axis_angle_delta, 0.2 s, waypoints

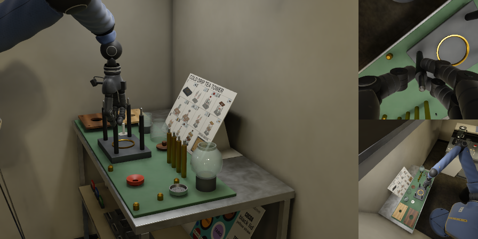R 611 -151 174, 1 0 -100, 52 86 1, 2, tips 0 -14 175, 15 13 178, -15 10 177. Base. Camera 482 -1605 643, 24 92 -31, 97 -25 1

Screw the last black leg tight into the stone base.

position: -0.2 0.1 0.0; rotation: 0.00 0.00 -1.00 22.3; gripper: 0.0; thumb: 0.0 1.3 -0.6; index: 0.0 -1.3 -0.5; middle: 0.0 -0.8 -0.3
base: 0.0 0.0 0.0
